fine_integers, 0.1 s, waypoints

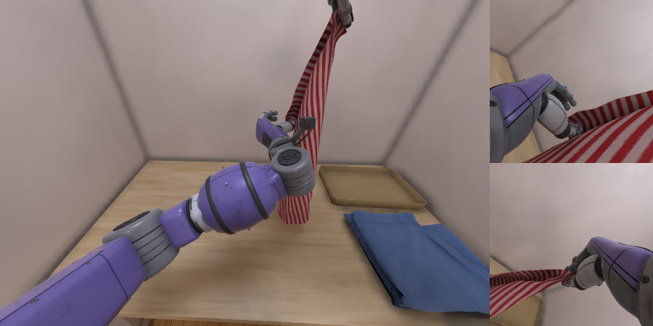R 586 -185 1376, 20 -51 -84, 95 -13 30, 0, tips 14 40 125, 25 47 125, 8 48 126, -10 43 56. L 636 -106 1163, 84 -54 0, -54 -84 0, 36, tips 15 -21 125, 24 -72 125, 6 -72 125, -10 -40 66. Base. Head 0 35. Camera 169 0 1343, 81 0 -58, 0 -100 0
58611,-18473,137555,20129,16224,-2319,0,1403,4019,12515,2536,4672,12457,792,4823,12616,-995,4304,5594,63590,-10574,116316,18967,-5551,18964,3593,1526,-2127,12457,2376,-7241,12542,641,-7198,12499,-1006,-4035,6601,0,0,0,-14,6192

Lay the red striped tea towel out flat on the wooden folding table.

58624,-18433,137642,19976,16251,-2405,0,1718,6367,11573,2020,3858,12083,481,3757,11975,-992,4226,5570,63391,-10971,116321,19032,-5512,18982,2618,1526,-2727,12457,2376,-6741,12542,641,-6798,12499,-1029,-4036,6619,16,20,2,-14,6220
